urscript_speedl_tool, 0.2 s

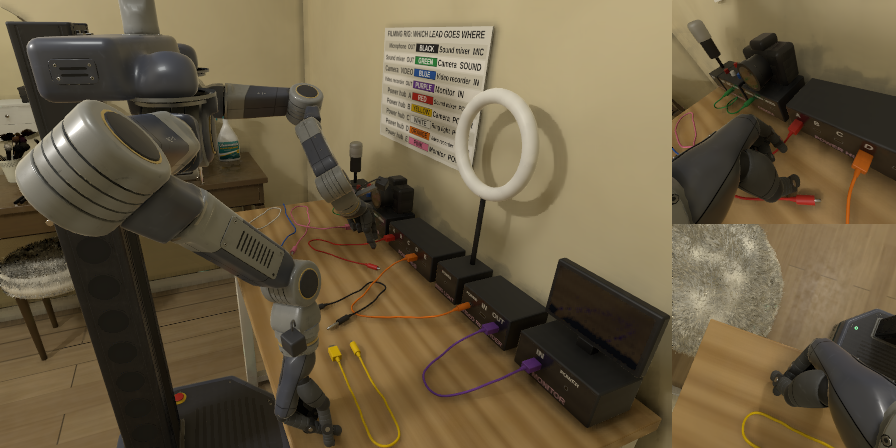R -3 542 422, 69 71 -16, -72 64 -25, 0, tips 30 55 118, 19 39 121, 6 45 63, -10 43 56, -22 42 51. L 103 501 970, 35 93 -7, -19 0 -98, 21, tips 15 -22 125, 15 -72 126, 7 -43 74, -10 -40 66, -21 -39 59. Base. Camera 567, 0 43 91, 100 0 0

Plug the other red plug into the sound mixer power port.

speedl(in_tool([0.000, 0.000, 0.000, 0.00, 0.00, 0.00]), a=5) # right
rq_move(255) # right
set_thumb([0.000, 0.000, 0.000]) # right
set_index([0.000, 0.000, 0.000]) # right
set_middle([0.000, 0.000, 0.000]) # right
set_ring([0.000, 0.000, 0.000]) # right
set_little([0.000, 0.000, 0.000]) # right
speedl(in_tool([0.000, 0.000, 0.000, 0.00, 0.00, 0.00]), a=5) # left
rq_move(97) # left
set_thumb([0.000, 0.112, -0.009]) # left
set_index([0.000, -0.106, -0.008]) # left
set_middle([0.000, 0.000, 0.000]) # left
set_ring([0.000, 0.000, 0.000]) # left
set_little([0.000, 0.000, 0.000]) # left
set_base([0.000, 0.000, 0.00])
